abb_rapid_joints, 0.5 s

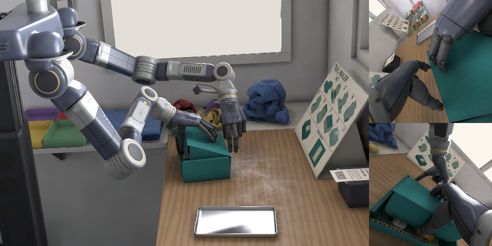R joints 6 37 -75 94 -15 -85 71, 490 47 87, 28 0 -96, 96 -1 28, 96, tips 11 -16 121, 21 96 125, 4 97 125, -13 92 121, -28 92 108. L joints 17 64 -65 45 89 -72 -70, 594 60 72, 0 0 -100, -6 100 0, 96, tips 15 12 123, 24 -106 124, 7 -106 125, -10 -40 66, -21 -39 59. Torso joints 620. Base. Camera 340 -1722 810, 6 94 -34, 99 -8 -6
T_ROB_R: MoveAbsJ [6.1,36.8,-75.2,93.9,-14.9,-85.5,71.4], vmax, fine, tool0;
T_ROB_R: g_MoveTo 96.0;
T_ROB_R: Set_thumb [10.6,-15.8,121.1];
T_ROB_R: Set_index [21.2,96.3,124.8];
T_ROB_R: Set_middle [3.7,97.1,125.0];
T_ROB_R: Set_ring [-13.5,91.6,121.0];
T_ROB_R: Set_little [-28.0,92.5,107.9];
T_ROB_L: MoveAbsJ [17.0,64.0,-64.9,45.0,88.8,-72.5,-69.9], vmax, fine, tool0;
T_ROB_L: g_MoveTo 96.0;
T_ROB_L: Set_thumb [15.3,12.0,122.8];
T_ROB_L: Set_index [23.9,-106.2,124.0];
T_ROB_L: Set_middle [6.7,-106.4,125.2];
T_ROB_L: Set_ring [-9.6,-39.8,65.9];
T_ROB_L: Set_little [-20.9,-39.5,59.2];
Set_torso [619.7];
Set_base [0.0,0.0,0.0];

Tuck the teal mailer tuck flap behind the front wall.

T_ROB_R: MoveAbsJ [4.0,39.2,-69.8,91.6,-5.0,-87.6,67.4], vmax, fine, tool0;
T_ROB_R: g_MoveTo 83.0;
T_ROB_R: Set_thumb [11.0,-12.8,122.2];
T_ROB_R: Set_index [21.2,93.3,125.1];
T_ROB_R: Set_middle [3.9,93.7,125.6];
T_ROB_R: Set_ring [-13.3,88.2,121.3];
T_ROB_R: Set_little [-28.0,93.0,107.8];
T_ROB_L: MoveAbsJ [16.8,64.1,-64.8,44.5,88.9,-72.5,-70.2], vmax, fine, tool0;
T_ROB_L: Set_thumb [15.2,11.9,123.1];
T_ROB_L: Set_index [23.8,-105.7,124.0];
T_ROB_L: Set_middle [7.0,-106.1,125.2];
T_ROB_L: Set_ring [-9.7,-39.8,65.7];
T_ROB_L: Set_little [-21.1,-39.4,59.1];
Set_base [0.0,0.2,0.0];
